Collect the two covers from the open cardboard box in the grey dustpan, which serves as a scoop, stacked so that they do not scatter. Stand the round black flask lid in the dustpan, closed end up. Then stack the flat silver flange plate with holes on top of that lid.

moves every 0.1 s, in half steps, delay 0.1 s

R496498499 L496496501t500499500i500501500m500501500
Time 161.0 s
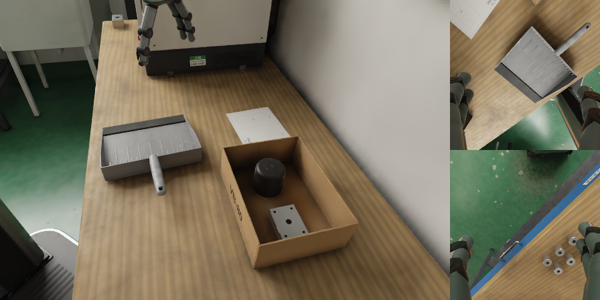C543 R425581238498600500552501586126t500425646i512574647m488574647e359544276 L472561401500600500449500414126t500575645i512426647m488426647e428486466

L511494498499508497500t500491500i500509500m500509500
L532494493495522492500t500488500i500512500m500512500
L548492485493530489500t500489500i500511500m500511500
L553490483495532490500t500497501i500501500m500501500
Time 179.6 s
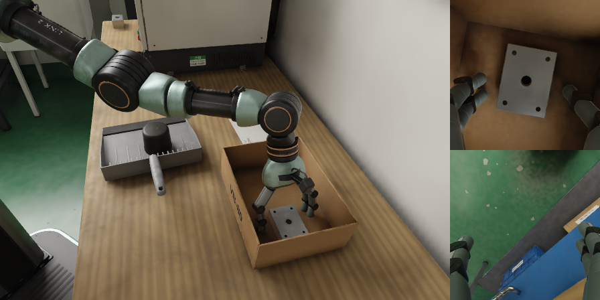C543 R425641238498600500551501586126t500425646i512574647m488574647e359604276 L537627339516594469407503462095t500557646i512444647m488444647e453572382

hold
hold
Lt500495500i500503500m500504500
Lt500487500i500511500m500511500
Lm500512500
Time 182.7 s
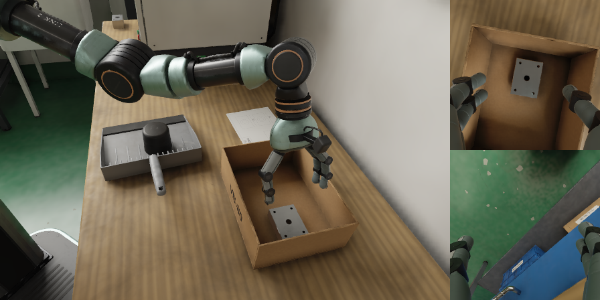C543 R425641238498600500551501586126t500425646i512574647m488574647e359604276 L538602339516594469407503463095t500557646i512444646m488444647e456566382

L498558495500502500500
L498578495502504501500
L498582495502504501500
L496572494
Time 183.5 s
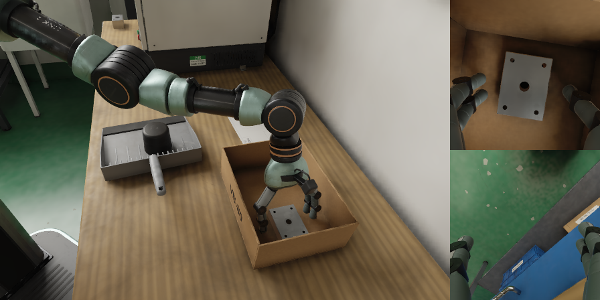C543 R425641238498600500551501586126t500425646i512574647m488574647e359604276 L538625337514594470406503465095t500557646i512444646m488444647e454568380

L497500501
hold
hold
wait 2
L495496502
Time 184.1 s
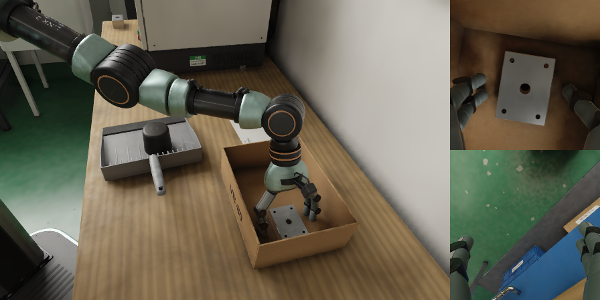C543 R425641238498600500551501586126t500425646i512574647m488574647e359604276 L538627337515594470406503465095t500557646i512444646m488444647e454567380

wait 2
L496496501
hold
Lt500493500i500505500m500503500
Lt500486500i500513500m500511500
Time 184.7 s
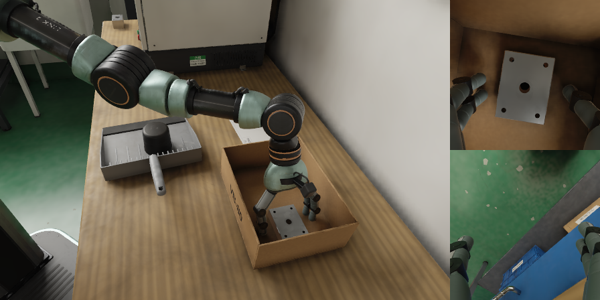C543 R425641238498600500551501586126t500425646i512574647m488574647e359604276 L538627337515594470407503465095t500557646i512444646m488444647e454568380

hold
Li500512500m500511500
Li500512500m500511500
Lt500498500i500512500m500511500
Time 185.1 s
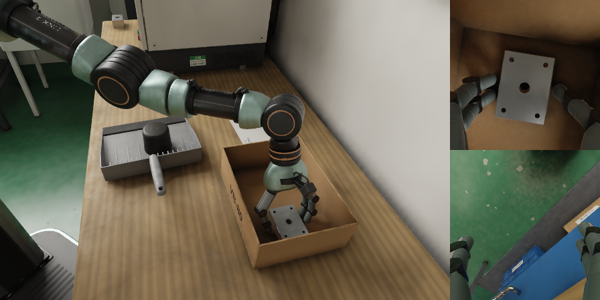C543 R425641238498600500551501586126t500425646i512574647m488574647e359604276 L538627337515594470406503465069t500544646i512458646m488456647e454568380

Lt500496500i500510500m500512500
Lt500491500i500499500m500500499
Lt500496500i500501500m500501500
Lt500492499i500507499m500507499
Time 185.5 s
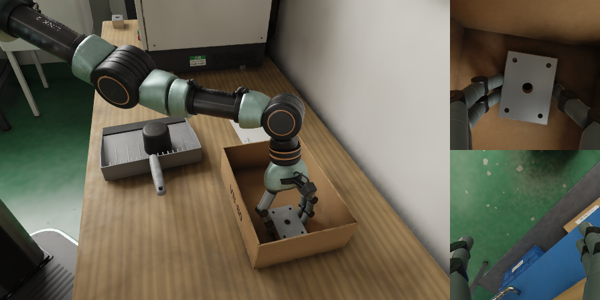C543 R425641238498600500551501586126t500425646i512574647m488574647e359604276 L538626337515594470406503465058t500540646i512465647m488463647e454568380

Lt500485497i500516497m500517497
Lt500477494i500520495m500522495
Li500518496m500520496
Lt500475493i500520495m500522495
Lt500475494
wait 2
L496476501
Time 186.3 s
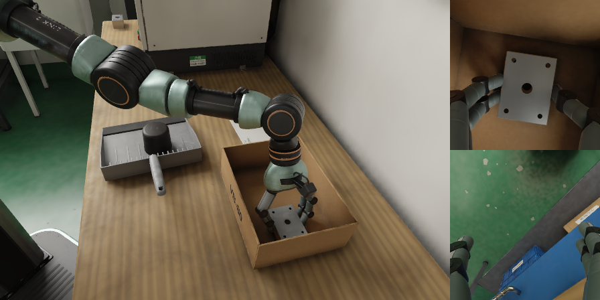C543 R425641238498600500551501586126t500425646i512574647m488574647e359604276 L538627337515594470406503465054t500538645i512468646m488466646e454568380

L496452501
L497426501
L495412502
L496412501
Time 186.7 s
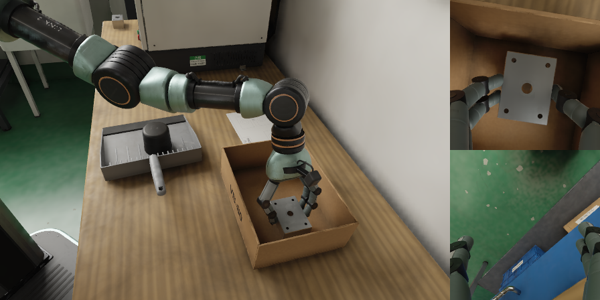C543 R425641238498600500551501586126t500425646i512574647m488574647e359604276 L538614337515594470407503465054t500538645i512468646m488466646e455568381

L497426501
L497440501
L497454501
L496474501
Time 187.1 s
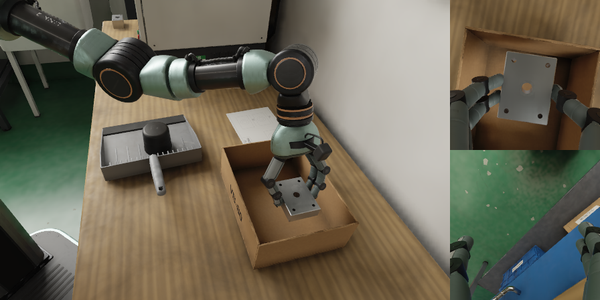C543 R425641238498600500551501586126t500425646i512574647m488574647e359604276 L538603337515594470406503465054t500538645i512468646m488466646e456564381

hold
hold
hold
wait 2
L484496522492514499500
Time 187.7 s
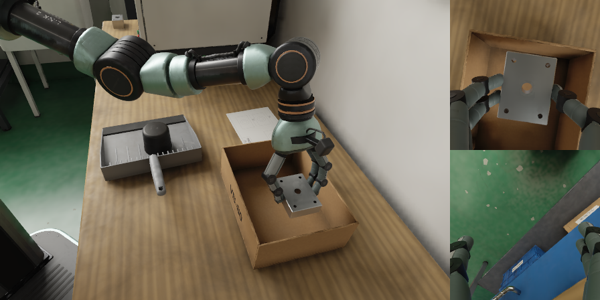C543 R425641238498600500551501586126t500425646i512574647m488574647e359604276 L538601337515594470407503465054t500538645i512468646m488466646e456563380

L468498542485528499500
L459498555484536496500
L454496551487538495500
L451494548489538494500
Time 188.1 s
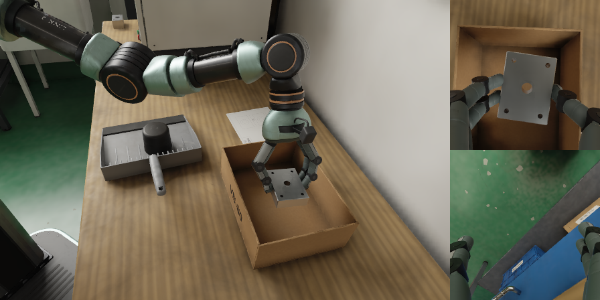C543 R425641238498600500551501586126t500425646i512574647m488574647e359604276 L533601343510591461402502480054t500538645i512468646m488466646e455571389

L449494545490536492500
L449494545493536491500
L447494547495538492500
L447492547495538490500
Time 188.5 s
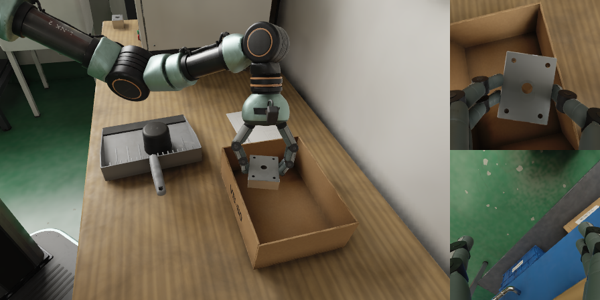C543 R425641238498600500551501586126t500425646i512574647m488574647e359604276 L523601353504588453400508506054t500538645i512468646m488466646e451579403

L445492546498536489500
L444492543500536489500
L442492543502538490500
L441492545502538490500
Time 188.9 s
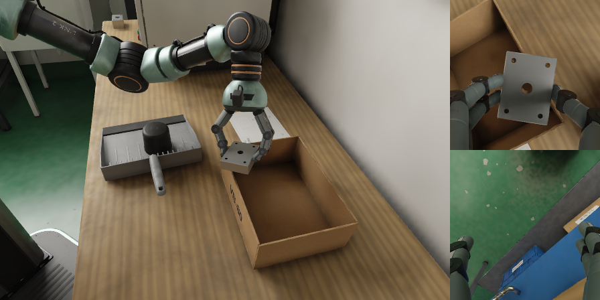C543 R425641238498600500551501586126t500425646i512574647m488574647e359604276 L512600363499587451407516532054t500538645i512468646m488466646e446582418

L441494545502538490500
L442494543503536492500
L441496540505536493500
L441496540506538494500
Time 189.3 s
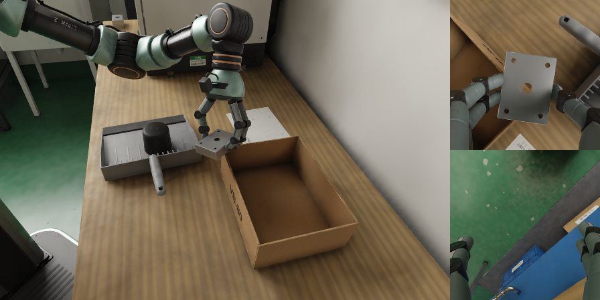C543 R425641238498600500551501586126t500425646i512574647m488574647e359604276 L500599372492588454420522556054t500538645i512468646m488466646e441581432

L441494540509538493500
L441494538508536495500
L441496538508536496500
L441498538509538499500
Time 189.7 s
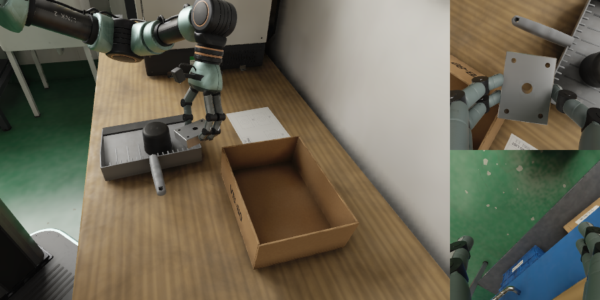C543 R425641238498600500551501586126t500425646i512574647m488574647e359604276 L488599380485591462439522576054t500538645i512468646m488466646e437576444

L441498538511536500500
L440502538513536500500
L438506537512536502500
L436514541514536507500
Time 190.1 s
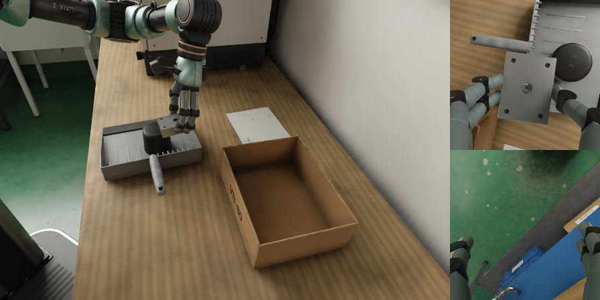C543 R425641238498600500551501586126t500425646i512574647m488574647e359604276 L476600388478594474462516591054t500538645i512468646m488466646e433568454

L438522541514532509500
L449532535512522509500
L465536526508510507500
L479532516
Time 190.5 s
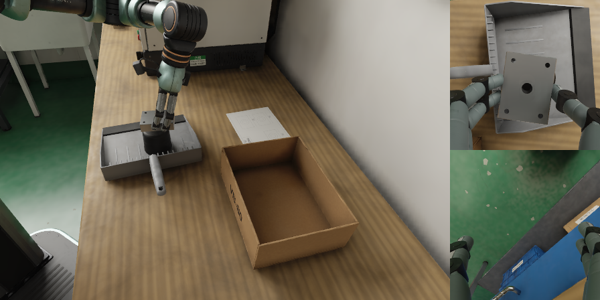C543 R425641238498600500551501586126t500425646i512574647m488574647e359604276 L464605397469594489483506598054t500538645i512468646m488466646e430560461

L489522507
L495508502501500498500
L496504499
hold
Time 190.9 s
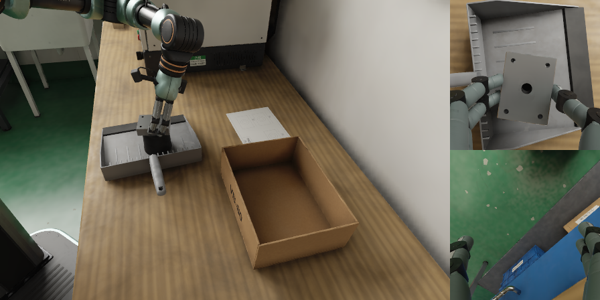C543 R425641238498600500552501586126t500425646i512574647m488574647e359603276 L462610399467594491484504599054t500538645i512467646m488466646e428559462

hold
Lt500481496i500516497m500516497
L498502499t500494499i500506499m500505499
L498500499t500501500i500499500m500499500
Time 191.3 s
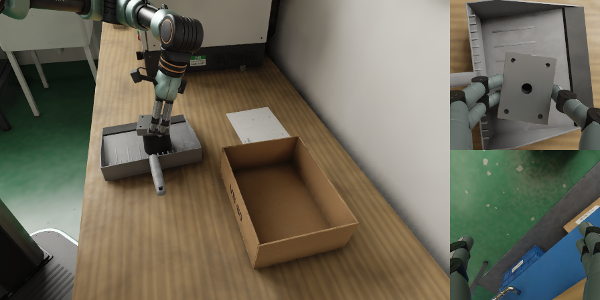C543 R425641238498600500551501586126t500425646i512574647m488574647e359604276 L462610398467594491484504599054t500538645i512467646m488466646e428559462

L497496501t500502500i500498500m500498500
L496478501t500503500i500497500m500497500
L496458499500498500500t500504500i500496500m500496500
L498438495499488504500t500511500i500485500m500487500
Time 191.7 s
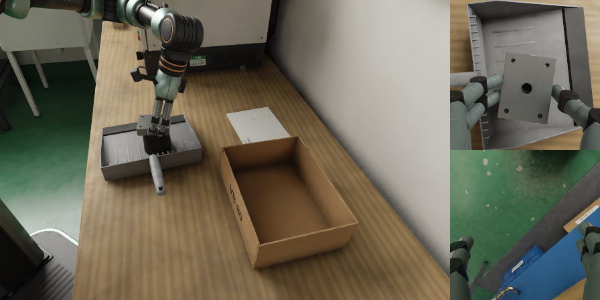C543 R425641238498600500551501586126t500425646i512574647m488574647e359604276 L462609399467594491484504599059t500541645i512465646m488463646e429557463

R496498499 L499428491497478508500t500517500i500479500m500480500
L503430486497472508500t500514500m500484500
L504438482497472509500t500508500
L502450484497476509500
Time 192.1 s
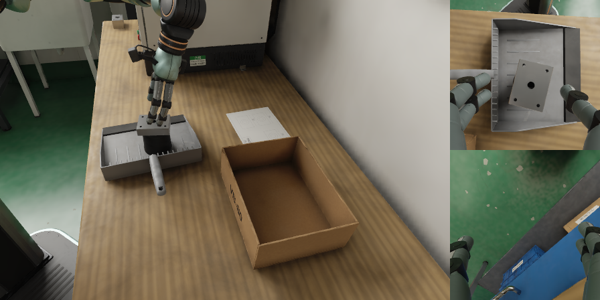C543 R425641238498600500551501586126t500425646i512574647m488574647e359604276 L462595396465593485471504596092t500556645i512447647m488446647e431546464

L500462487498482506500
L498478493m500499500
hold
hold
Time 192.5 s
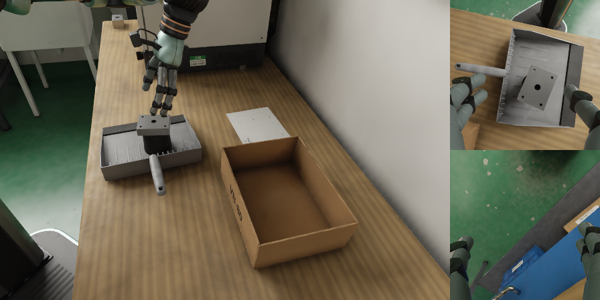C543 R425641238498600500551501586126t500425646i512574647m488574647e359604276 L463587393464591479458504591097t500558645i512443646m488444647e432550462

hold
hold
hold
hold
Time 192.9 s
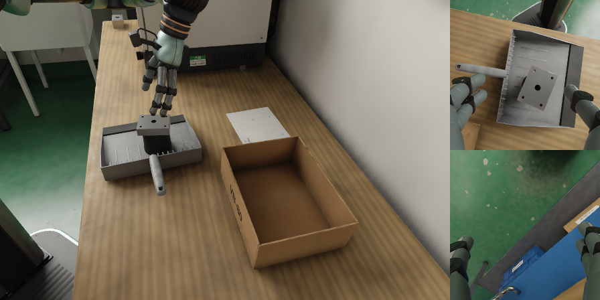C543 R425641238498600500551501586126t500425646i512574647m488574647e359604276 L463587393463591479459504591097t500558645i512443646m488443647e432550462

hold
hold
hold
hold
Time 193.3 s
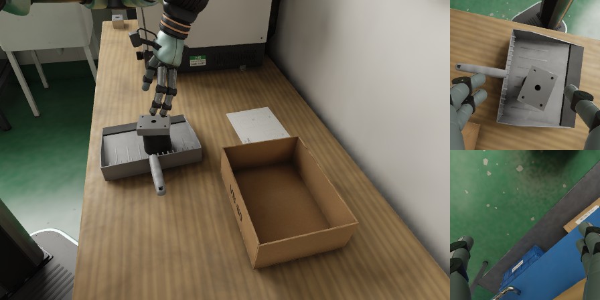C543 R425641238498600500551501586126t500425646i512574647m488574647e359604276 L463587393463591479459504591097t500558645i512443646m488443647e432550462

done
